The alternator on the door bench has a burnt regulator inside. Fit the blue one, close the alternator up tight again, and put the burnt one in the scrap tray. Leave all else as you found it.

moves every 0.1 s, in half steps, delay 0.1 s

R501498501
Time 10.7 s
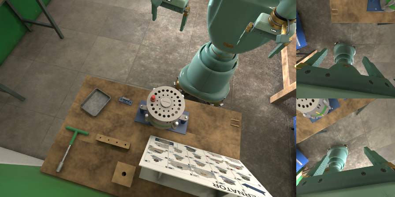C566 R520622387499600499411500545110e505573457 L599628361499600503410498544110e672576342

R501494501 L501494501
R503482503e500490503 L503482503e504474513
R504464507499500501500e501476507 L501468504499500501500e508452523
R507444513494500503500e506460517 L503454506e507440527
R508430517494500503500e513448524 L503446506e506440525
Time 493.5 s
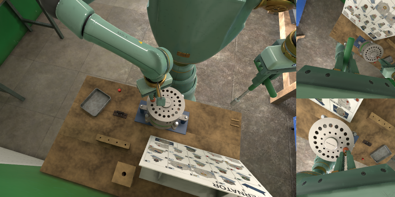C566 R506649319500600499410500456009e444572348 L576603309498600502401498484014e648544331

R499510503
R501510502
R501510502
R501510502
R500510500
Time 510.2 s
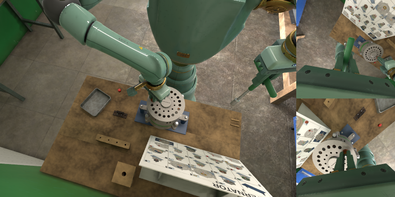C566 R507654319499600500438500579009e444577348 L576603309498600502401498484014e648544331

R501500502500612500500
R501500502500612500500
R500498500500612500500
R500500500500612500500
R500500500500610500500
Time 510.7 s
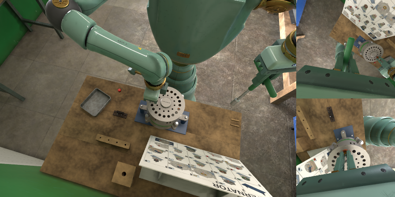C566 R507654318499600501534500594009e442583348 L576603309498600502401498484014e648544331

R500500500500610500500
R500498500500610500500
R501500502500612500500
R501500502500612500500
R501500502500612500500
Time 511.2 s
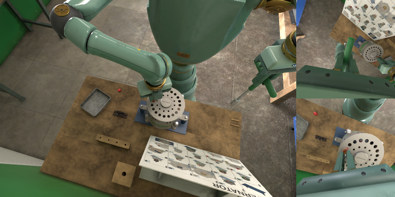C566 R506654317500600501598500522009e441590349 L576603309498600502401498484014e648544331

R501500502500610500500
R501500502500612500500
R501498502500612500500
R498498501500610500500
R498500501500610500500
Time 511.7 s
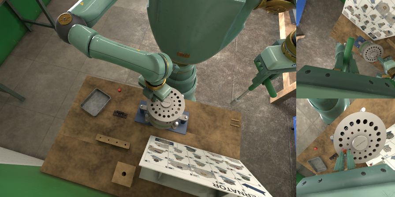C566 R505654318501600500570500429009e441598350 L576603309498600502401498484014e648544331

R500500500500612500500
R501500502500612500500
R501500502500612500500
R501500502500604500500
R500500500500566500500
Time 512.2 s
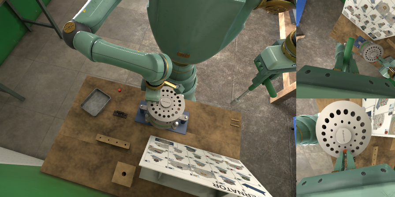C566 R505654319501600500478500402009e442606352 L576603309498600502401498484014e648544331

R500500500500526500514
R500500500500504500509
hold
hold
R499498503500492500500
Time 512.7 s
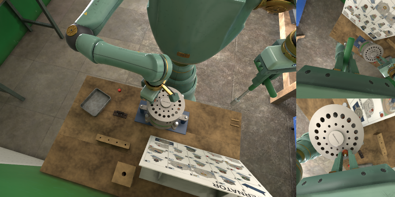C566 R505654319500600500450500413018e443609352 L576603309498600502401498484014e648544331

R499498503500456500500e497494502
R501498502500414500500
R500500500500392500500
R500500500500390500500
R500498500499390498500
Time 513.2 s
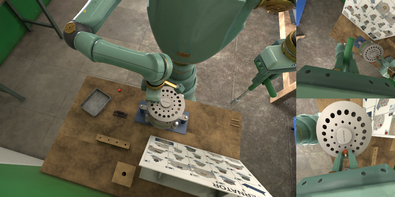C566 R505654319501600500499500400018e442605352 L576603309498600502401498484014e648544331

R501498502499388498500
R501498502500388500500
R501498502500390500500
R500498500500390500500
R498498501500390500500
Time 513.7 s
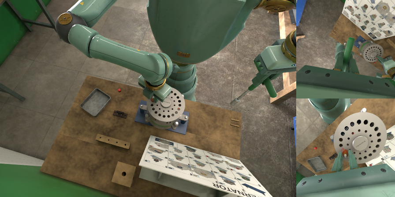C566 R505654318501600501584500446018e441596350 L576603309498600502401498484014e648544331

R500498500500388500500
R501498502500388500500
R501498502500388500500
R498498501500388500500
R498498501500388500500
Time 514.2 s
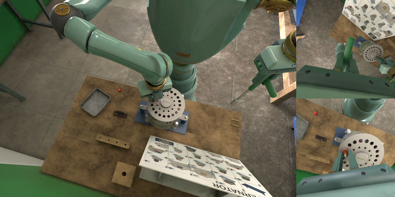C566 R506654317500600501591500542018e442588349 L576603309498600502401498484014e648544331

R500500500500390500500
R501500502500390500500
R501498502500388500500
R501498502500388500500
R500498500500390500500
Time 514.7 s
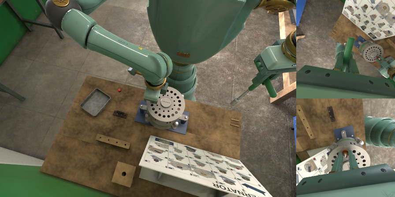C566 R507654318499600500513500599018e443581348 L576603309498600502401498484014e648544331

R500498500502388499500
R500498500502388499500
R498498501500390500500
R498498501500392500500
R501498502500404500500
